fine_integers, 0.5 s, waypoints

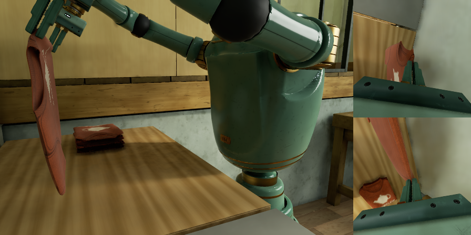R 665 -205 1177, 50 -1 -87, 87 0 50, 4. L 666 197 1177, 49 1 -87, 87 0 49, 4. Base. Camera 623 689 1111, -38 -90 -19, -92 39 -1
66474,-20528,117660,19316,19194,5094,380,66578,19708,117653,19340,19327,5174,438,0,0,0

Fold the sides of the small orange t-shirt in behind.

69867,-20505,116773,19090,18984,5435,501,69875,19703,116714,19157,19126,5424,541,-2,0,0
